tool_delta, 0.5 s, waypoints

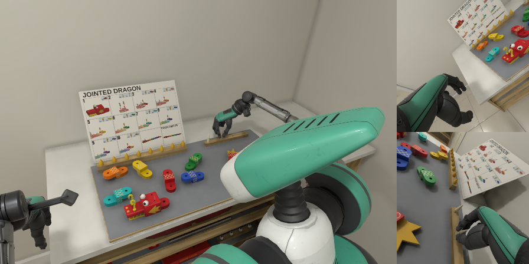R 149 673 1070, -1 100 0, -100 -1 6, 4, tips 15 36 125, 24 54 126, 6 56 126, -10 40 66, -21 39 60. L -335 554 408, 0 100 0, 40 0 -92, 49, tips 15 -15 125, 24 -79 126, 6 -78 125, -10 -40 66, -21 -39 60. Base. Camera 726, 3 53 85, 100 -6 0

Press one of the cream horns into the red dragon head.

R508504459500500500496t500510497i499497497m500495497r500500495l501501496 L500500500500500500501t500499500i500500500m500500500r500501500l500500500 B500500500
